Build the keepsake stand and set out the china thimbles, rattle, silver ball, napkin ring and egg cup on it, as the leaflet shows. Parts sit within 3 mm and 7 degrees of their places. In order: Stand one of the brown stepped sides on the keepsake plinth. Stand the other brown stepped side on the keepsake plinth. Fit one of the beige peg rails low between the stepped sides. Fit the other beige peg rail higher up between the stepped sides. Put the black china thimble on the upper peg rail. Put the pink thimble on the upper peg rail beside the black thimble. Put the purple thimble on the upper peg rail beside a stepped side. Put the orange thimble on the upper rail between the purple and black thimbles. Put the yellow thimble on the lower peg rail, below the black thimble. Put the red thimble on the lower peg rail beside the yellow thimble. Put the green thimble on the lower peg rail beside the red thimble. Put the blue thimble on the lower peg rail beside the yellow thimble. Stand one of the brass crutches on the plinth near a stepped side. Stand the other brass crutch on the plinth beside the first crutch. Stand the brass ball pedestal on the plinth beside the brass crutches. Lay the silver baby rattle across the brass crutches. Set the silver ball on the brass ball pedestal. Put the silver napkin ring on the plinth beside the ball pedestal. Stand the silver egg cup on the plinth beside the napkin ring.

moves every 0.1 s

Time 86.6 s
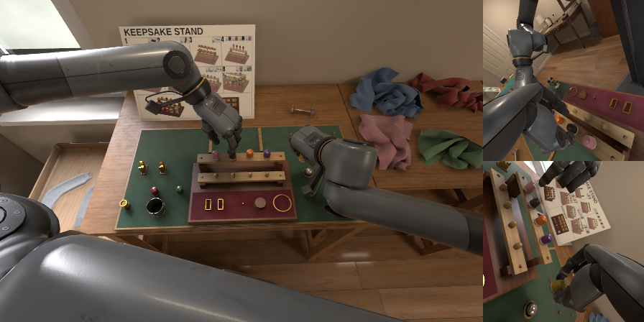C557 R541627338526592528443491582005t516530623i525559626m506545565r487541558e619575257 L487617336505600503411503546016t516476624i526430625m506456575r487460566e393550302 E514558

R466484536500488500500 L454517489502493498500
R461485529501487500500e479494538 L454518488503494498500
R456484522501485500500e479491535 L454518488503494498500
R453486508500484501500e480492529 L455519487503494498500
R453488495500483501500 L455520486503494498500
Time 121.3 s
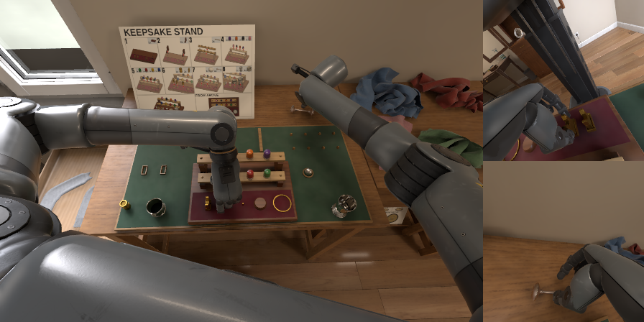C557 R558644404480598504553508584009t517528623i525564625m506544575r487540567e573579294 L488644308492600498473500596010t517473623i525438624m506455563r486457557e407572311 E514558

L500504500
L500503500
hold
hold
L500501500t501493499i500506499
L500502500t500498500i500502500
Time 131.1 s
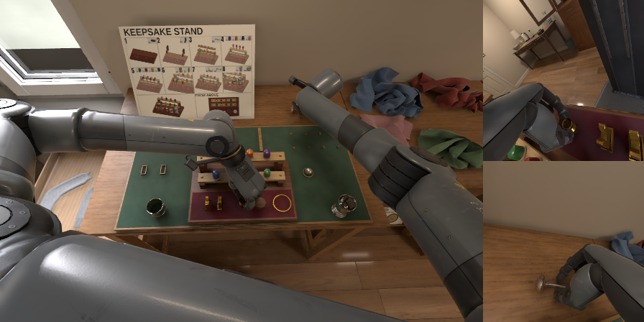C557 R557654404480598503552508585002t517533623i525560625m506544575r487540567e567581294 L503644310499600497426501567006t517471623i525441625m506455563r486457557e405571309 E514558

Rt500504500i499495500
Rt500504500i499495500
Rt500504500i499494500
Rt500501500i499496500
Rt501504498i500495497m500500498r500500498
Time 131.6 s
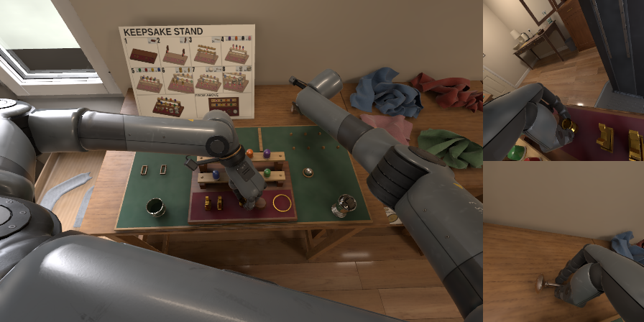C557 R557654404480598503552508585000t516535624i524554626m506544575r487540567e567581294 L503644310499600497426501567006t517471623i525441625m506455563r486457557e405571309 E514558

Rt501505498i500495497m500500497r500500497
Rt501509498i499494498m500500497r500500497
Rm500500497r500500497 Lt502492498i500507498
Rt501507499i499493498m500500497r500500497 L500501500t501497499i500502499
R500499500t502506499i499492497m500500497r500500497 Lt500501500i500499500
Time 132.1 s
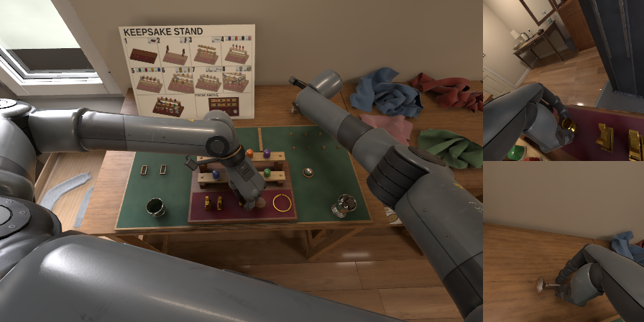C557 R557654404480598503552508585000t515537624i524554626m506544570r487540562e567581294 L503644310499600497426501567007t516471623i525440625m506455563r486457557e405571309 E514558

R500492500 Lt500501500i500499500
R500482500m500500497r500501498 Lt500502500i500499500
R499471499 Lt500503500i500498500
R496464497 Lt501506500i501493500m500500502r500501501
R489462488500499500500e531494493 L500499499t501504500i501493500m500500506r500501505
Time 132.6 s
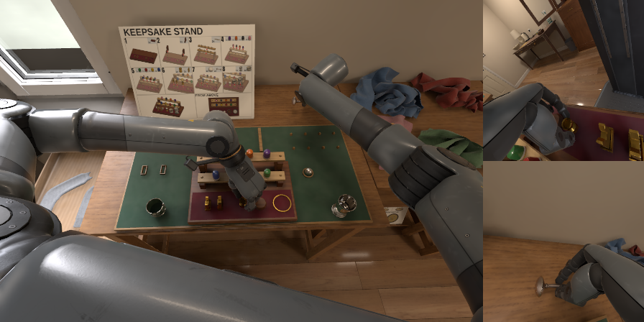C557 R556640403480598504552507585000t515536624i524554625m506544567r487541560e575580293 L503644310499600497426501567015t517476623i525434625m506455565r486457557e405571309 E514558

R481464477500498500500 L500497499t500502500r500503507
R475471467500497500500 L500490499m500500506r500502507
R471478463499497500500 L500483500i500499500m500500505
R468483461499497500500 L498474500m500501505r500500503
R465485460 L493468502t500503500i500496500
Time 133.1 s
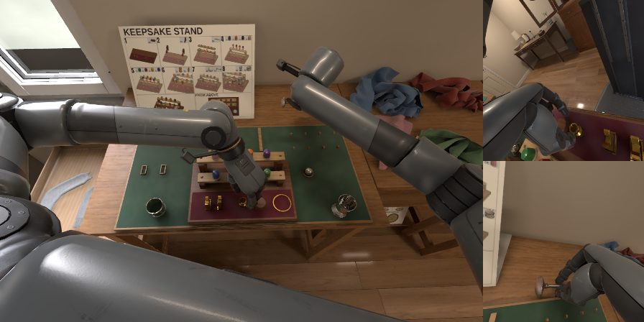C557 R541626384481598504548506588000t515536624i524554625m506544567r487541560e589582285 L503635310499600498426501567017t517478623i526430625m506456574r487460566e403568309 E514558

R466487459499498501500e509506490 L479471508t500508500i501491500
R467488458499497501500e507504492 L465479513500499500500t500512500i501488500
R467490457499497500500t503507498i499494498 L456490514
R466491457499497500500 L453500511500499500500
R467491459499497500500 L451505508500498500500
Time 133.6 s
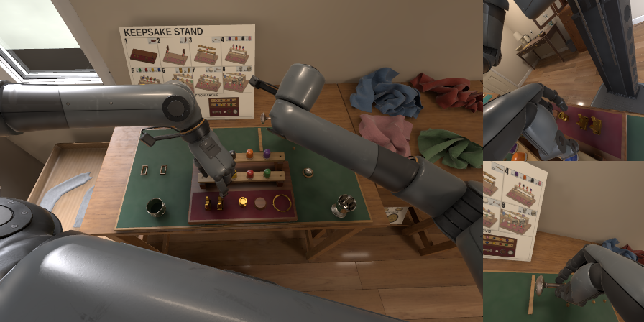C557 R524620362480598503544506590000t516537624i524554626m506544567r487541560e593586280 L482629316500600498425501566035t517489623i527418625m506457575r487460567e391555300 E514558

R467492460499497500500e495506499 L450507505500498500500
R466493460499497500500e493505501 L450510501
R466494459499497500500 L451513496500499500500
R466495458499497500500 L452514492500498500500
R467496458499497500500 L454514488500498501500
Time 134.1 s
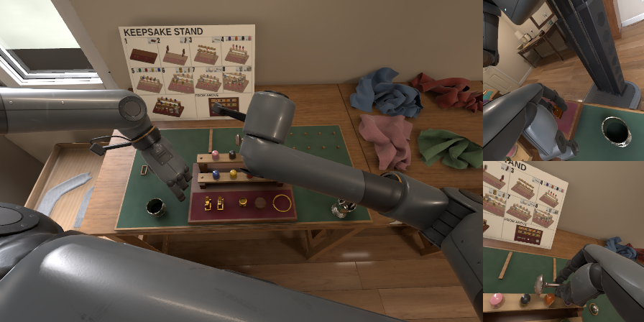C557 R506616339480598502539507592000t516537624i524554626m506544567r487541560e588591280 L455635314501600499423502563036t516490623i527418625m506457575r487460567e383541285 E514558

R467497458499497500500e483508504 L460513486
R468499459499497500500e481507504 L469511486500499500500
R469502460499497500500e479509503 L479510490
R469506460499497500500e478510501 L487508493
R471516464e479511499 L494505496
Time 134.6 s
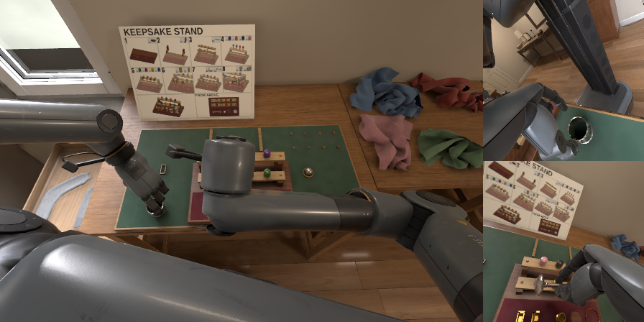C557 R489618317480598500534507594000t516537624i524554626m506544567r487541560e578596281 L442640309501600499422501562036t517490623i527418625m506457575r487460567e381533278 E514558

R474526469500498500500
R483535480500498500500
R491538490 L500500500
R497533497
R500524499e504502496
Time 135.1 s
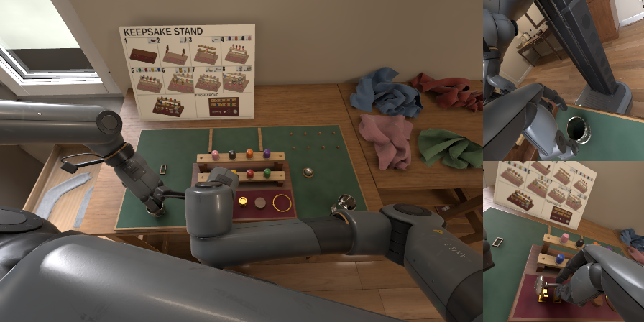C557 R482635309480598499533507594000t516537624i524554626m506544567r487541560e573601277 L442640308501600499422501562036t517490623i527418625m506457575r487460567e381533278 E514558

R501513500
hold
hold
hold
R500502500500504499500
R499505499500507497500
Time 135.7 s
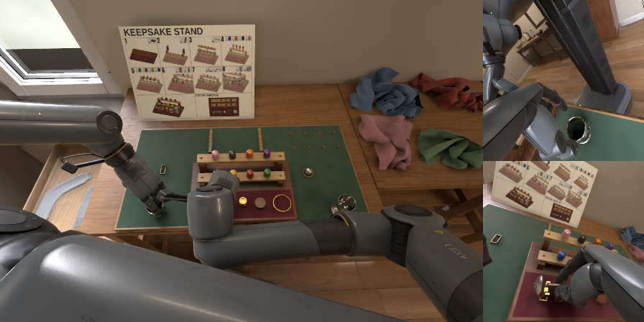C557 R482638309481598500535507593000t516537624i524554626m506544567r487541560e573601277 L442640308501600499422501562036t516490623i527418625m506457575r487460567e381533278 E514558

R499506499500505498500
R500506499500502499500
R500506500
R500505500
R500505500
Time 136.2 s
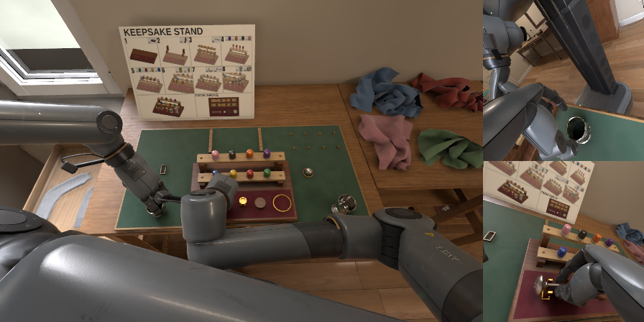C557 R482641309483599501540506592000t516537624i524554626m506544567r487541560e570603276 L442640308501600499422501562036t517490623i527418625m506457575r487460567e381533278 E514558

R500506500
R500505500
R500504500
hold
hold
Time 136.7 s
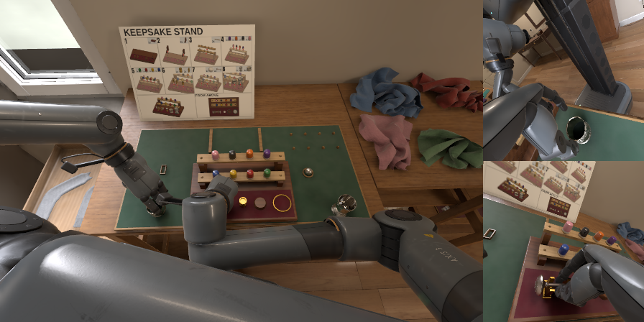C557 R482643309483598501540506592000t516536624i524554625m506544567r487541560e571603275 L442640308501600499422501562036t517490623i527418625m506457575r487460567e381533278 E514558

R500502500t503505499i500495498
Rt501502499i500498499
Rt500499500i500501500
Rt500499500i500501500
Rt500498500i500502500
Rt500498500i500503500
R500499500t500495500i500507500m500500501r500500501
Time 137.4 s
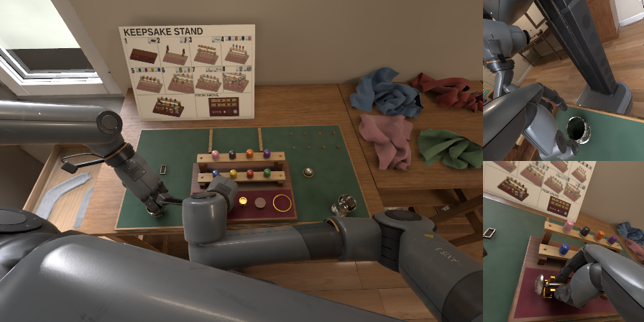C557 R482644309483599501540506592000t516534624i524557625m506544567r487541560e571603275 L442640308501600499422501562036t516490623i527418625m506457575r487460567e381533278 E514558

R500497500t501494500i501507500m500500504r500499504
R500490500t501496500m500500506r500499505
R500482500m500500506r500499505e499496505
R501471500e499494508
R504463501r500500502e499493508
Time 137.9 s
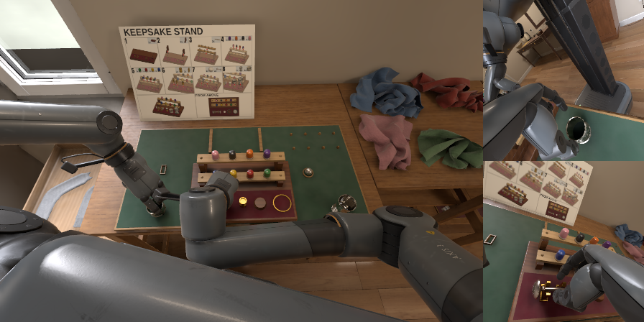C557 R482636309483598501540506592008t517529624i525564625m506544574r487540566e570602277 L442640308501600499422501562036t517490623i527418625m506457575r487460567e381533278 E514558

R511459507500499498500t500494500i501506500m500500501e502490509
R519459514500498496500t500493500i501507500e508487511
R530469520499496494500
R539481524499495493500
R544491526499495493500
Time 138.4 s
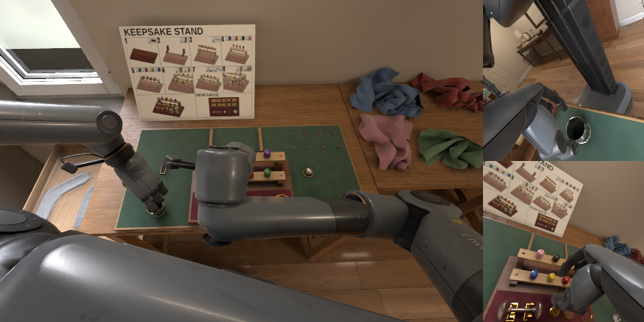C557 R496618317490600499535504594018t517522624i526570625m506544575r487540567e578595281 L442640308501600499422501562036t517490623i527418625m506457575r487460567e381533278 E514558

R545497526500495492500
R545501523500495492500e536482494
R546503521500495492500e536481491
R547506519500495492500e535483486
R549508517501495492500e534484482
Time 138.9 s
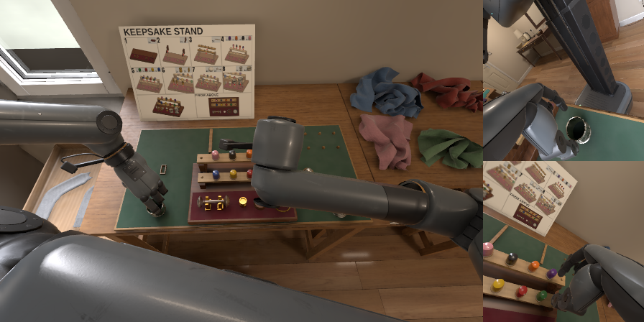C557 R521619330505600499526500597018t517522624i526571625m506544575r487540567e598586277 L442640308501600499422501562036t517490623i527418625m506457575r487460567e381533278 E514558

R550512514501495492500e533484479
R548514512501495493500e529485477
R546518512501496493500e525487477
R543523511501496493500
R532531507500497495500 L500500500
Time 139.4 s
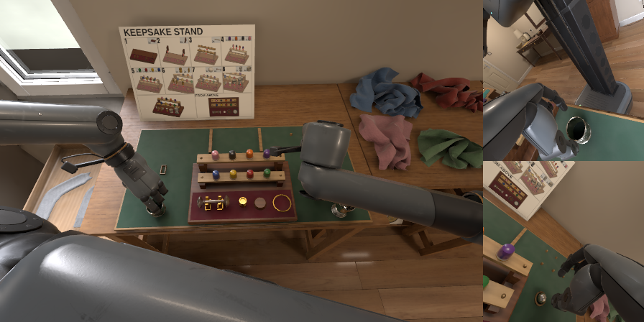C557 R547628337519598501517496599018t517522624i526571625m506544575r487540567e612578265 L442641308501600499422501562036t516490623i527418625m506457575r487460567e381533278 E514558

R520535503500498498500
R509531501501499499500
R502523500
R499512500
R500504500
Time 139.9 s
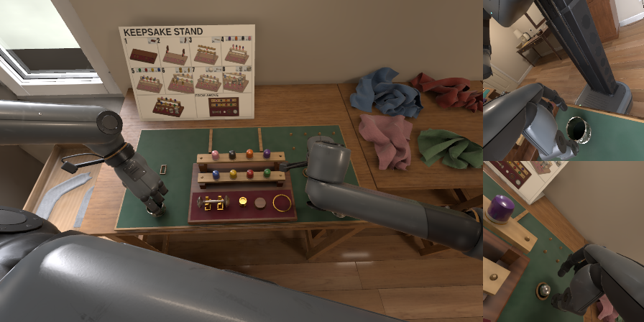C557 R553642338522598502515495599018t517522624i526571625m506544575r487540567e613582261 L442640308501600499422501562036t517490623i527418625m506457575r487460567e381533278 E514558

hold
hold
R500507499e499500502
R499514499
R499517500
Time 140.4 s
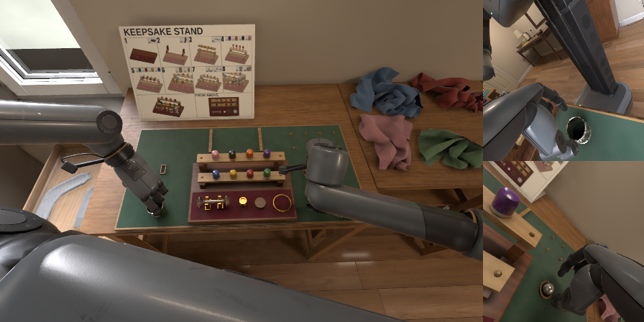C557 R553645338522598502515495599018t517522624i526571625m506544575r487540567e612583261 L442640308501600499422501562036t517490623i527418625m506457575r487460567e381533278 E514558

R500518500
R501515499
R500510499
hold
hold
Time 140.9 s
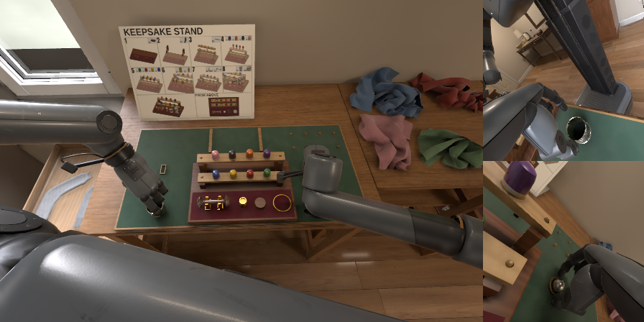C557 R553652338522598502515495599018t517522624i526571625m506544575r487540567e611585260 L442640308501600499422501562036t517490623i527418625m506457575r487460567e381533278 E514558

hold
R500500500499501500500t500507500i499493500
hold
R499500500t500507499i499493499
Rt500506499i499492499
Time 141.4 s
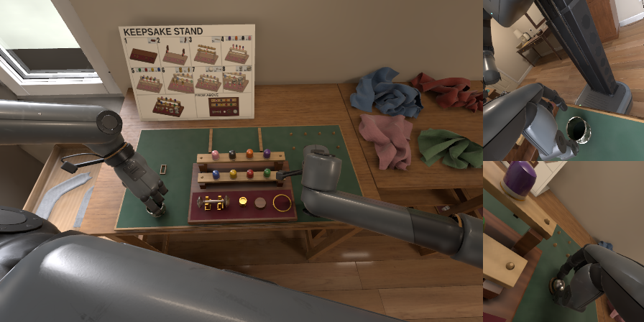C557 R552652338521598501516496599008t517529624i525564625m506544575r487540567e611586261 L442640308501600499422501562036t517490623i527418625m506457575r487460567e381533278 E514558

Rt500505500
Rt501502499i500496498
Rt501504499i499494498m500500497r500500497
hold
Rt501507499i499493499m500500497r500500497
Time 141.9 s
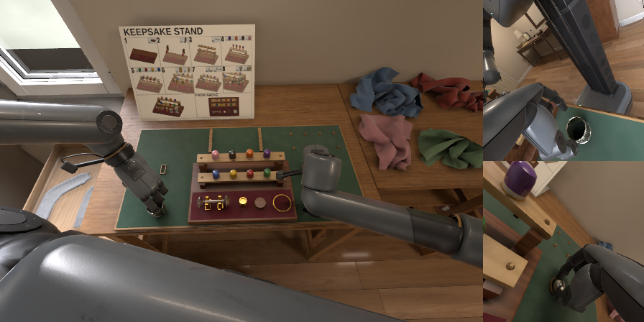C557 R552652338522598501516495599007t516529624i525562625m506544572r487540564e611586261 L442640308501600499422501562036t517490623i527418625m506457575r487460567e381533278 E514558

Rm500500497r500500497
hold
Rm500500497r500501498
hold
R501500500
hold
R501498500
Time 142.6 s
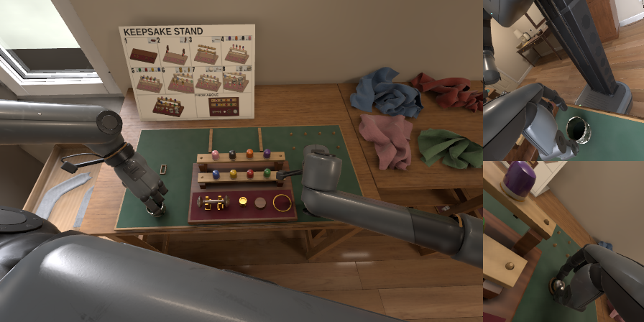C557 R552652338521598501516496599007t516529624i525562626m506544568r487541561e611586261 L442640308501600499422501562036t517490623i527418625m506457575r487460567e381533278 E514558

R501497500
R500496500
R499494500
R500488501
R500481501m500501499r500500499e504490503
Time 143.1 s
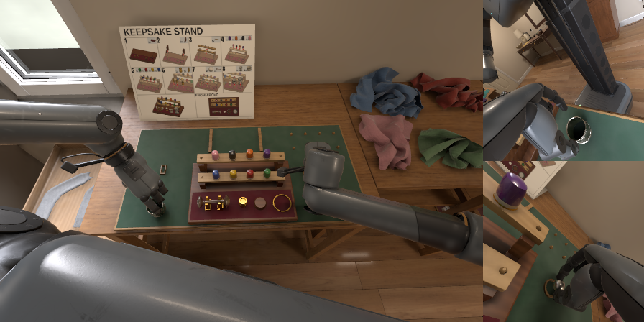C557 R553647338522598501516495599007t516529624i525562626m506544568r487541561e611584261 L442640308501600499422501562036t517490623i527418625m506457575r487460567e381533278 E514558

R498472501e505487505
R496464502e504488506
R486460506500499501500e498490513
R476460509e492492521
R466466513500498502500
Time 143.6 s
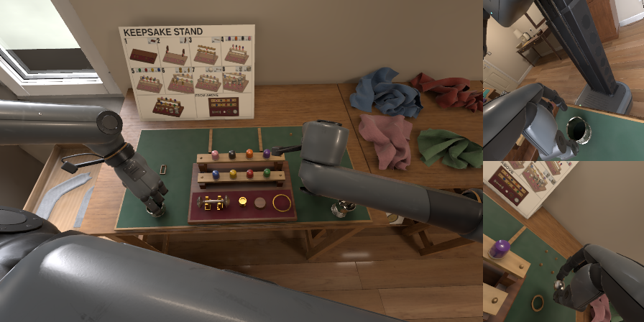C557 R545628341520598502514495599007t516529624i525562626m506545567r487541560e611579267 L442640309501600499422501562036t517490623i527418625m506457575r487460567e381533278 E514558

R459475514499498503500
R455484511499497503500
R452488507500497503500e471503527
R450490499500496504500e471503524
R451492491500496505500e473506518
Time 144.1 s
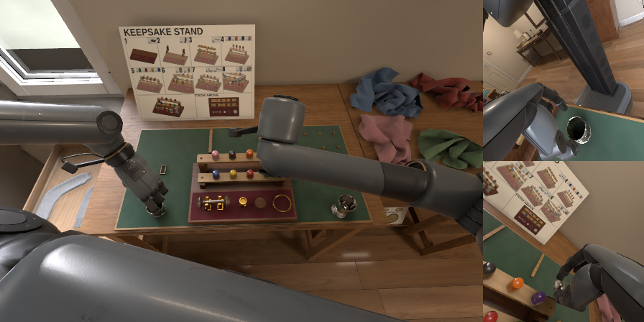C557 R519620344513599501508497600007t516529624i525562626m506545567r487541560e596580281 L442640308501600499422501562036t516490623i527418625m506457575r487460567e381533278 E514558

R455495479499496505500e478509510
R461497469499495506500e484510504
R472501460499495505500e493512496
R483504454500496505500e499514490
R491510452499497504500e506514486
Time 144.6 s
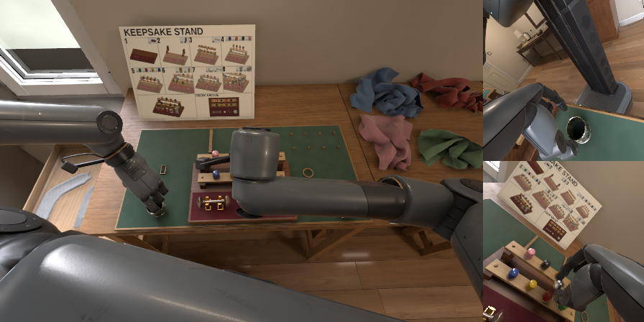C557 R503620324504600501501499600007t516529624i525562626m506545567r487541560e589586282 L442640308501600499422501562036t516490623i527418625m506457575r487460567e381533278 E514558

R496516453499497504500e508514483
R499524464e508512484
R500530477499499501500
R500528490
R500522497
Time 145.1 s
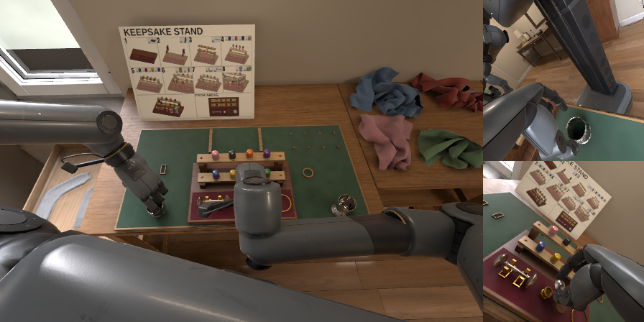C557 R502633310501600500498500600007t516529624i525562626m506545567r487541560e593593275 L442640308501600499422501562036t517490623i527418625m506457575r487460567e381533278 E514558

R500512499
hold
hold
hold
R500504500
R500508500
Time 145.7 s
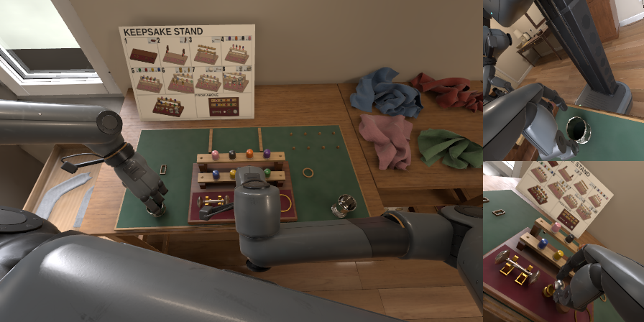C557 R502636310501600500498500600007t516529624i525562626m506545567r487541560e593594274 L442640308501600499422501562036t516490623i527418625m506457575r487460567e381533278 E514558

R500509500
R500509500t502505499i500495498
R500508500t501502500i500498500
R500506500t500499500i500501500
R500503500t500499500i500501500
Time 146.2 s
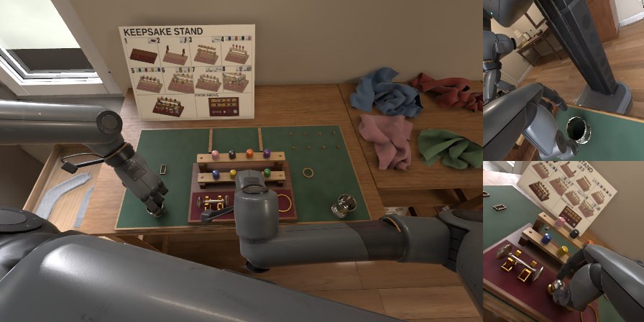C557 R502640310501600500498500600009t516529624i525563626m506545567r487541560e593595272 L442640308501600499422501562036t517490623i527418625m506457575r487460567e381533278 E514558

Rt500498500i500502500
Rt500498500i500502500
Rt500495500i501506500m500500501r500500501
Rt500494499i500507499m500499504r500499504
Rt500496499m500500505r500499505
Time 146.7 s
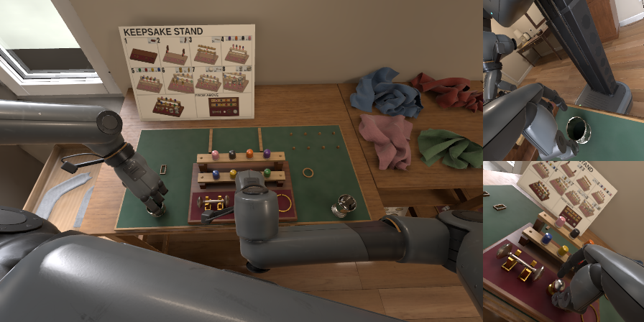C557 R502641310501600500498500600016t516523624i526569625m506544569r487541561e593595272 L442640308501600499422501562036t516490623i527418625m506457575r487460567e381533278 E514558

Ri500502500m500500505r500499504
Rt501500500m500500504r500500503 L500501500
Ri500499500 L500507499
L501513498
L501518498
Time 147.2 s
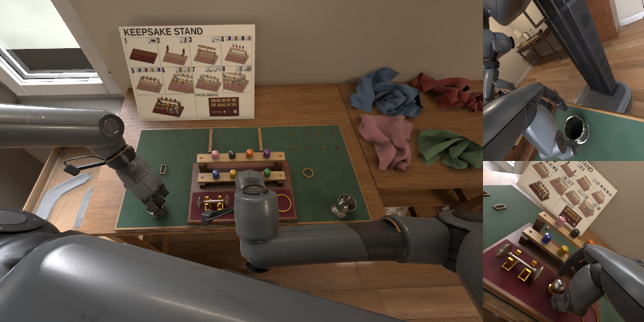C557 R502641310501600500498500600019t517522623i526571625m506544574r487540566e593595272 L442643308501600499422501562036t517490623i527418625m506457575r487460567e381535279 E514558

L501520498t501496500i500503500
L500516499t500494500i499505500
L500511499
Lt500496500i500505500
L500501500i499505500
